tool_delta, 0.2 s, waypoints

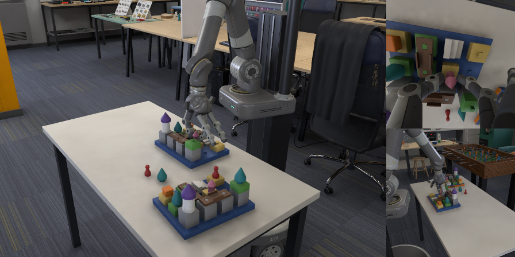R 12 607 1251, -4 99 -11, 69 -6 -72, 27, tips 0 -26 176, 30 124 157, 0 24 178, -30 124 157. Base. Camera 684, 0 42 91, 100 0 0

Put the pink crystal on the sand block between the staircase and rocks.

R500500500500500504500t500500500i500500500m500500500r500500500 B500500500
